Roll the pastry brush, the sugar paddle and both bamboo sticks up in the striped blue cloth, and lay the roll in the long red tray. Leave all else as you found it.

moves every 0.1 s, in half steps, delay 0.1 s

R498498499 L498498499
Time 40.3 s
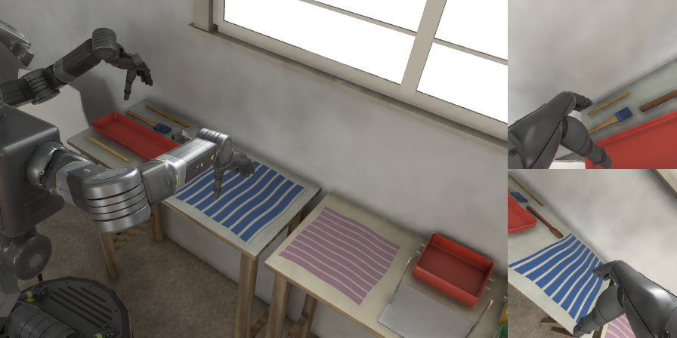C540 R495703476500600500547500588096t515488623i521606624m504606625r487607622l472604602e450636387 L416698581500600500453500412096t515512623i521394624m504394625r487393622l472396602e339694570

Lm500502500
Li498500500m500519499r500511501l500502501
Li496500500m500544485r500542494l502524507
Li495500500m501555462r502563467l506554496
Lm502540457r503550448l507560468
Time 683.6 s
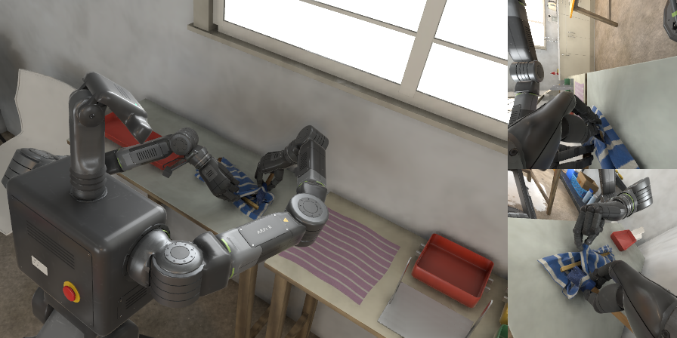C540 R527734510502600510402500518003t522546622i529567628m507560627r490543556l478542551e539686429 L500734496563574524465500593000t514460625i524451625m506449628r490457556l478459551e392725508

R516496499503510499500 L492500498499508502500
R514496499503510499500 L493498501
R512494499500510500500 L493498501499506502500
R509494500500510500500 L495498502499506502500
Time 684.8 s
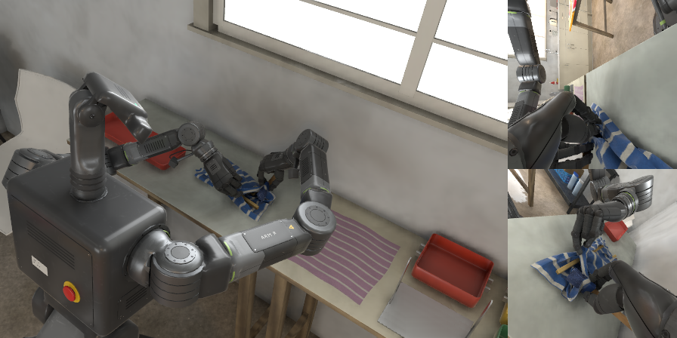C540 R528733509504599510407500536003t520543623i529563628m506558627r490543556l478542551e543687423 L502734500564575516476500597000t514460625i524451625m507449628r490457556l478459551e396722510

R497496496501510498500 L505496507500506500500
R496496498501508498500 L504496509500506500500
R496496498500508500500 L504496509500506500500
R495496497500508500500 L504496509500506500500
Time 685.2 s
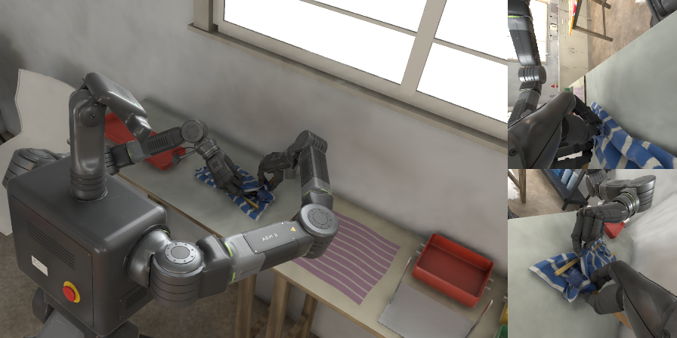C540 R528733509505599510409501542003t520541623i528562627m506557626r490543556l478542551e544687421 L503734502565575513480501598000t514460625i524451625m507449628r490457556l478459551e398721510

R495496497500508500500t501536479m498477487 L504496509
R497496496502508501500 L504496509500504500500
R497496496502506501500 L504496509502504501500
R497498496500504500500 L503496506502504501500
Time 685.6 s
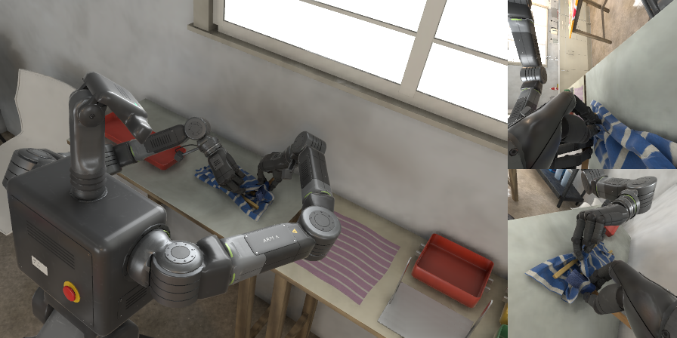C540 R527733509505599510412500547003t520541623i528561627m507557627r490543556l478542551e545687419 L504733504565575510483501599000t514460625i524451625m507449628r490457556l478459551e400720511

R496498498500504500500 L503498504
L499500502500502500500
hold
R498496499 L498496499
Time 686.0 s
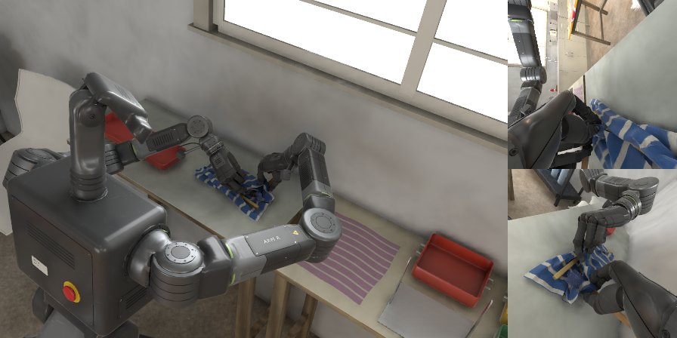C540 R527733509505599510413500549003t520541624i528561627m507557627r490543556l478542551e546688418 L505733505565576510485500599000t514460625i524451625m507449628r490457556l478459551e402719511

hold
hold
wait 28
R500498500
R501496503
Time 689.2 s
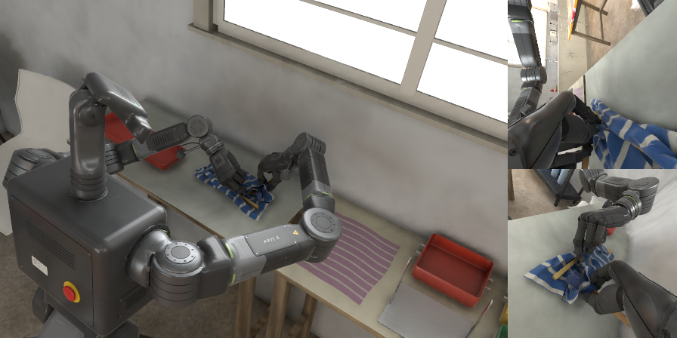C540 R527733509505599510413500549003t520541624i528561627m507557627r490543556l478542551e546688418 L505733505565576510485500599000t514460625i524451625m507449628r490457556l478459551e402719511

hold
R499496502
hold
R502498501
hold
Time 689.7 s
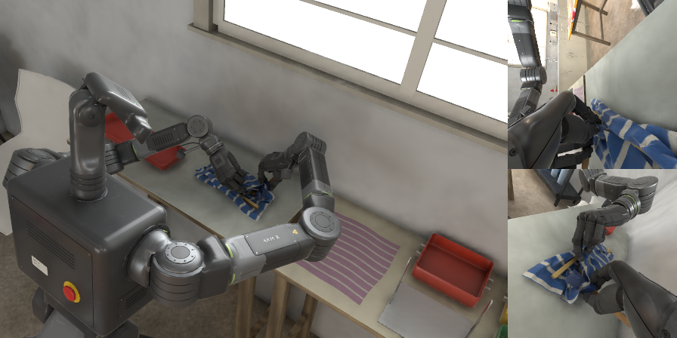C540 R527733509505599510413500549003t520541624i528561627m507557627r490543556l478542551e546687419 L505733505565576510485500599000t514460625i524451625m507449628r490457556l478459551e402719511

R504496502
R498496499
hold
hold
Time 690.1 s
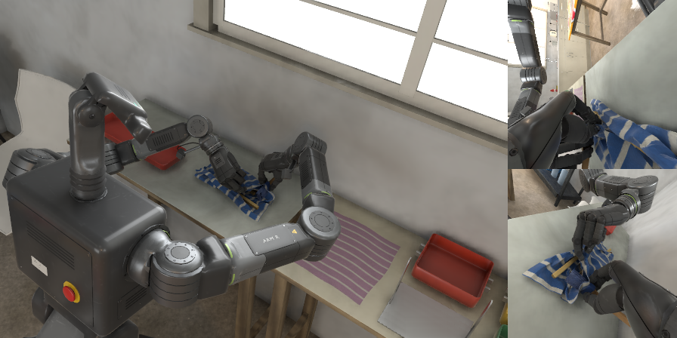C540 R528733509505599509413500549003t520541624i528561627m508557627r490543556l478542551e545688419 L505733505565576510485500599000t514460625i524451625m507449628r490457556l478459551e402719511

hold
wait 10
Rt500534481i491474489m497479488
Rt499527487i492478492m497482491
Rt498520492i494481494m498486493r500501499
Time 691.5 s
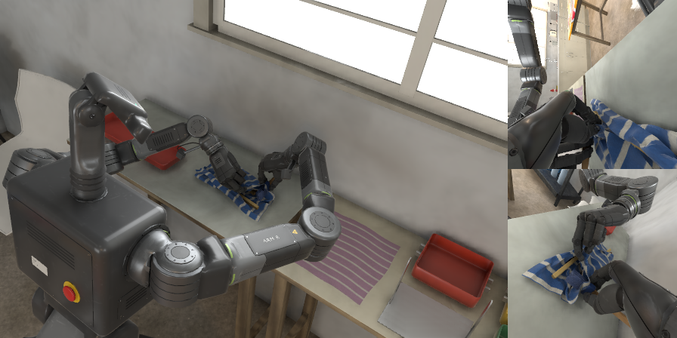C540 R527733509505599510413500549003t520541624i527561627m507558627r490543556l478542551e546688419 L505733505565576510485500599000t514460625i524451625m507449628r490457556l478459551e402719511

Rt498515494i496484495m498488494
Rt497514495i496485495m499489495
Rt497512496i496487496m499491496
R503496504t497511497i496488496
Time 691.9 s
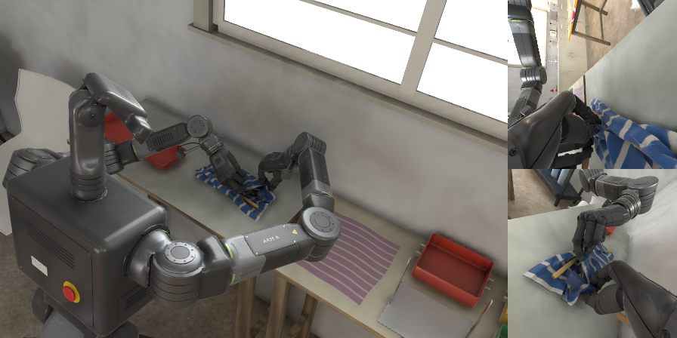C540 R527733509505599509413500549005t519538625i526560627m507557627r490544555l478542551e545688419 L505733505565576510485500599000t514460625i524451625m507449628r490457556l478459551e402719511

R504496505t497510497m499493497r499500500
R505496507t497510497i497490497r499499501
Rt497509497r500499501l501499501
R505494507501502498500i498491497m500494497r500499502
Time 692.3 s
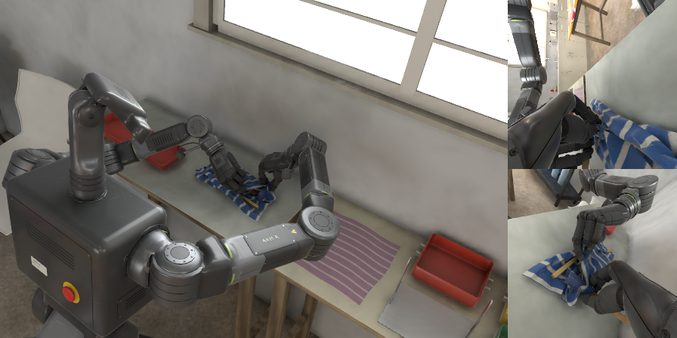C540 R528733510505599509413500549006t519537625i525559627m506556627r490543556l478542551e545688420 L505733505565575510485500599000t514460625i524451625m507449628r490457556l478459551e402719511

R507492508l501499501
R506492510t495508497l500500501
R506492510r500500501l500500501
R503494506i498493498m500496498
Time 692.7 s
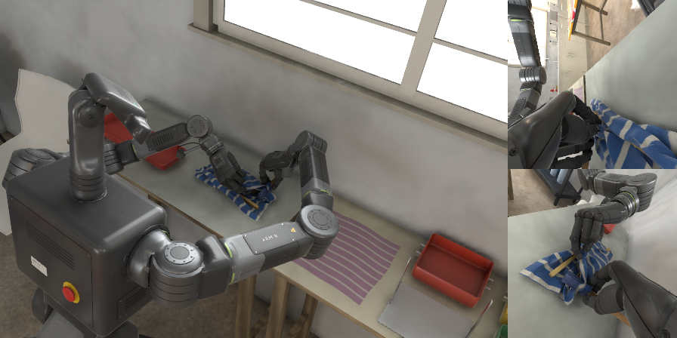C540 R529733511506599509413501549004t518537625i525557626m507555626r490542558l478541552e545687421 L505733505565576510485500599000t514460625i524451625m507449628r490457556l478459551e402719511

R504494505r500500501l501499501
R504494505t497507498
R505494507
R505494507m499496498
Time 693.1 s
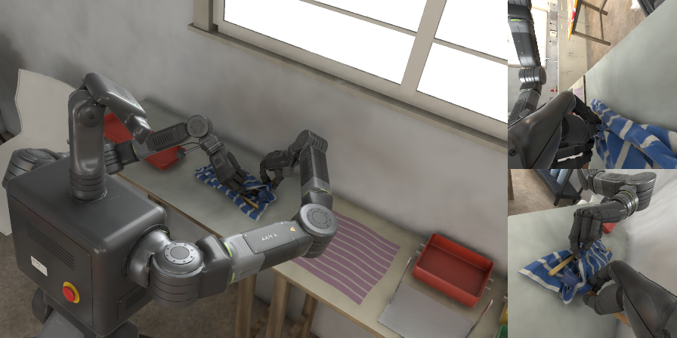C540 R529733511506599509413501549004t519538625i525557627m507555626r490542559l479540553e544687421 L505733505565575510485500599000t514460625i524451625m507449628r490457556l478459551e402719511

R503494506i499495498
R503494504
R503494504
hold
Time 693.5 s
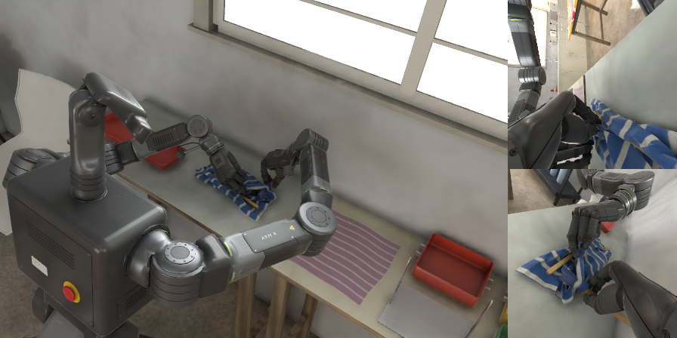C540 R529732512506599509413501549002t518539625i525556626m506554625r490542559l479540553e544687422 L505733505565576510485500599000t514460625i524451625m507449628r490457556l478459551e402719511

hold
hold
hold
hold
hold
hold
hold
hold
Rt498507498r500499501l500500501
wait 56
R500496500t499510496i498494498m500496498
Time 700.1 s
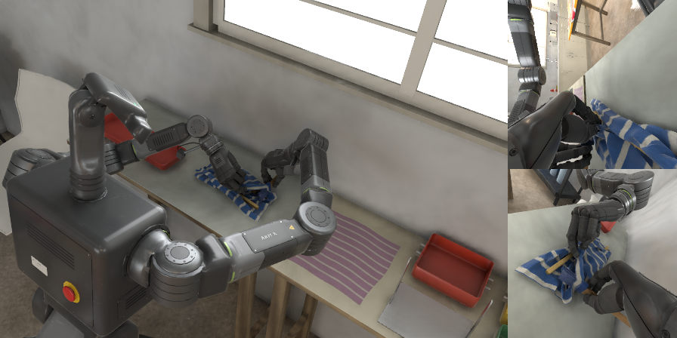C540 R530732512506599509413501549002t518539625i525557626m506554626r490541560l478540554e544687423 L505733505565576510485500599000t514460625i524451625m507449628r490457556l478459551e402719511

Rt501523490i497488496m499490495
Rt503535481i495481492m498484491r500501499l500500499
R501498498t504539477i494477490m498480489r500501498l500501498
R499498497m497480488
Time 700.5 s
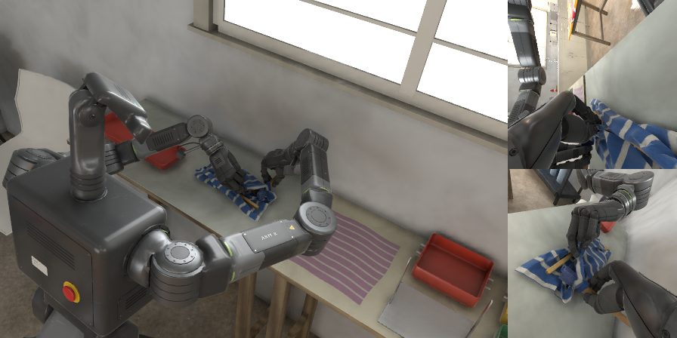C540 R530732512506599509413501549000t519541624i525556626m508554625r490542559l478540554e544687422 L505733505565576510485500599000t514460625i524451625m507449628r490457556l478459551e402719511

R497498496t503538477r500501498l501501498
R497496496r500501498
R498498495l500501499
hold
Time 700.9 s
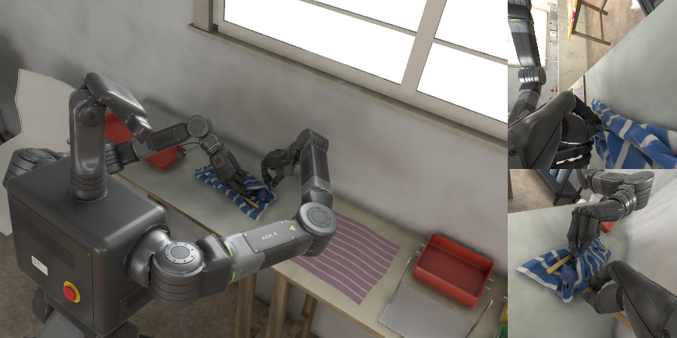C540 R530732512506599509413501549000t519541624i524556627m507553625r490543557l479541551e544687422 L505733505565576510485500599000t514460625i524451625m507449628r490457556l478459551e402719511

R497498496
hold
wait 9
R497496501500498500500
R497496501502496501500 L500496500500502500500
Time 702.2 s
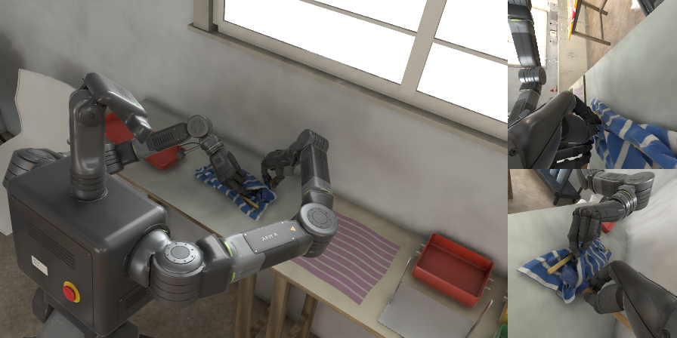C540 R530732512506599509413501549000t519541624i524557627m507553625r490543556l478542551e544687422 L505733505565576510485500599000t514460625i524451625m507449628r490457556l478459551e402719511

R498496499501496503500 L499496502
R499498497501496503500 L499496502500504500500
R498498499501494503500 L499498502
R496496500502494505500 L500496504500504500500
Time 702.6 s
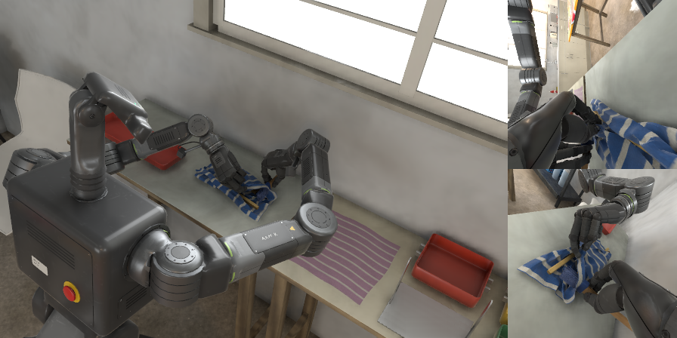C540 R530732512504599510412499547000t519541624i524557627m507553625r490543556l478542551e544687422 L505733505565576508487500599000t514460625i524451625m507449628r490457556l478459551e402719511

R496496500502492505500 L500496504501504498500
R497496501502492505500 L500496504501504498500
R498496499503492504500 L498498504500504500500
R498496499502494505500 L498496504500504500500
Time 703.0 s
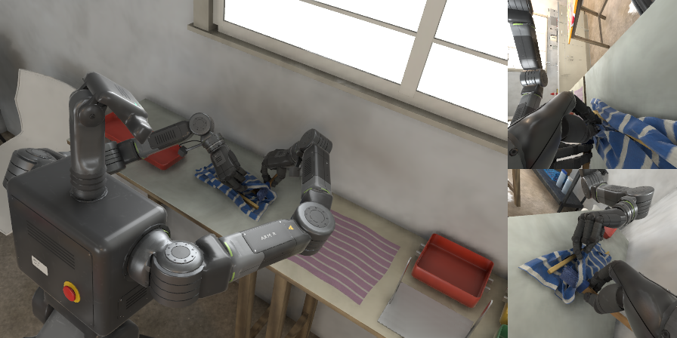C540 R529732512500599511409495542000t519541624i524557627m507553625r490543556l478542551e543688424 L505733506565575507489500599000t514460625i524451625m507449628r490457556l478459551e403718511

R498496499502494505500 L498494504500506500500
R497496501502492505500 L501496503
R497496501503492504500 L500496504500504500500
R497496501502492505500 L500496504500504500500
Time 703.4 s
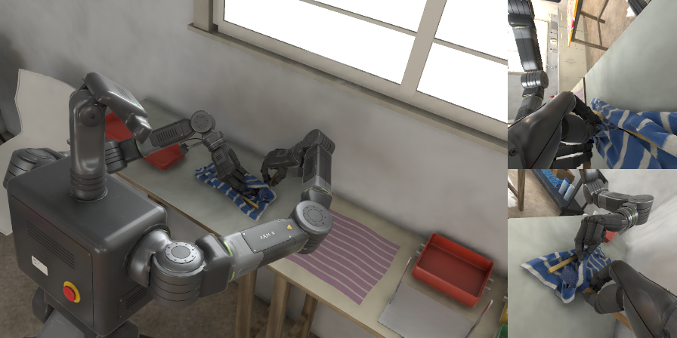C540 R529732513496599513408491537000t519541624i524557627m507553625r490543556l478542551e542689425 L505733507566575505493500600000t514460625i524451625m507449628r490457556l478459551e404717511

R498496499502492505500 L498496504501506498500
R500496500500492504500 L499496502
R497498501501492503500 L499498502500504500500
R497496501503494504500 L501496503500504500500
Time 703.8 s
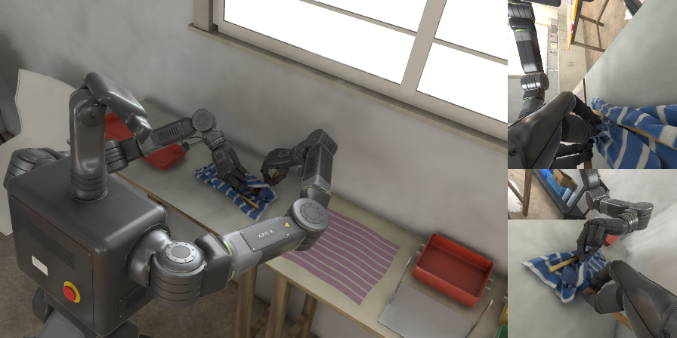C540 R529732513492599513406488532000t519541624i524557627m507553625r490543556l478542551e540689427 L505732508566575503496500600000t514460625i524452625m507449628r490457556l478459551e405716512

R498496499502494505500 L500496504500506500500
R500496500502492505500t502537478m498481489 L500496504
R497496501502492505500 L500498504500504500500
R497496501502492505500 L498498504500504500500
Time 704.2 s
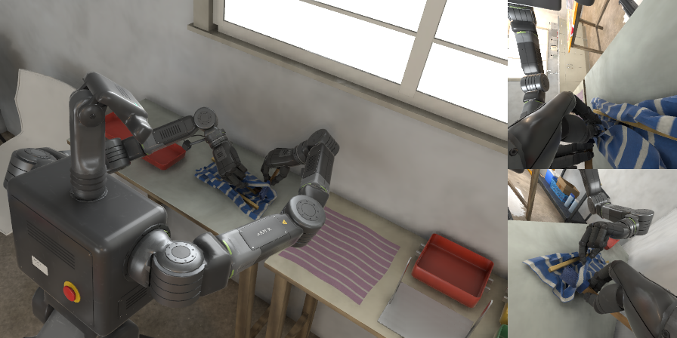C540 R529731514487598513405484527000t519541624i524557627m506553625r490543556l478542551e538689430 L506732509566575501499500600000t514460625i524452625m507449628r490457556l478459551e407715512

R498496499502492505500 L499496502500506500500
R500496500503492504500 L499496502
R500496500503494504500 L501496503501504498500
R497496501502494505500 L501496503501504498500
